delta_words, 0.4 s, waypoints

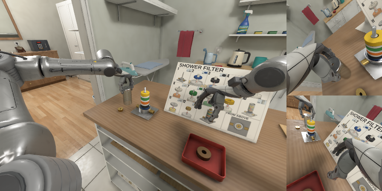R 252 277 375, -26 97 -2, -8 0 100, 68, tips 12 9 134, 26 92 136, 7 93 136, -11 43 71. L -104 300 638, 2 100 2, -58 3 -81, 51, tips 13 -15 134, 26 -83 135, 6 -82 135, -11 -44 69. Head 35 28. Camera 1281, 0 47 88, 100 0 0

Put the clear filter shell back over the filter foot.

R right 0 tipaway 0t500500500i500500500m500499500r500500499 L up 42 tipaway 0 close 14t501484498i499510499m500509498r500500495 E499500
